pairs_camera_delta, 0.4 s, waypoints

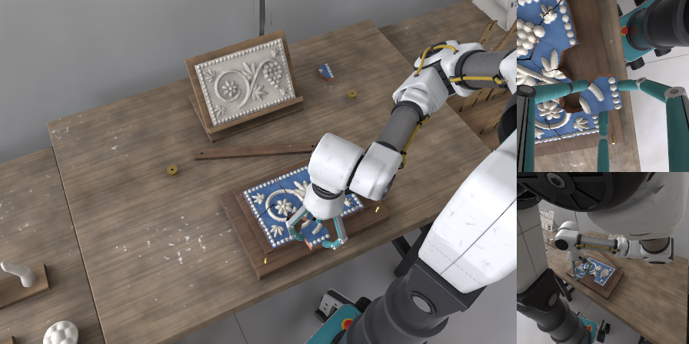R 130 139 1003, 0 55 84, -29 80 -52, 48, tips 0 -30 199, 25 16 199, -27 17 199. Base. Camera 997, 0 -55 -84

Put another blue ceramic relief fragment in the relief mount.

position x=-1 y=+2 z=+0 rotation rx=-0.1 ry=+0.5 rz=+0.8 grip=-15 thumb thumb_x=+0 thumb_y=+17 thumb_z=-4 index index_x=-18 index_y=-12 index_z=-5 middle middle_x=+20 middle_y=-15 middle_z=-6 | base forward=+0 left=+0 turn_left=+0.0
